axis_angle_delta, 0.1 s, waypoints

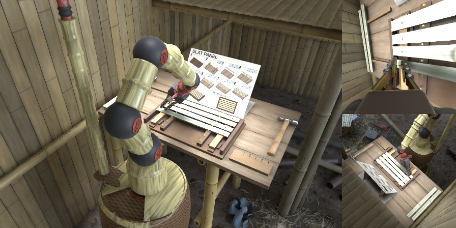R 459 195 858, 10 59 -80, 0 -80 -60, 12. Base. Camera -522 -485 1713, 66 44 -61, 54 -84 -2

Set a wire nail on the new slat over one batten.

position: 0.0 0.0 0.0; rotation: 0.23 0.97 0.03 0.3; gripper: 1.2
base: 0.0 0.0 0.0
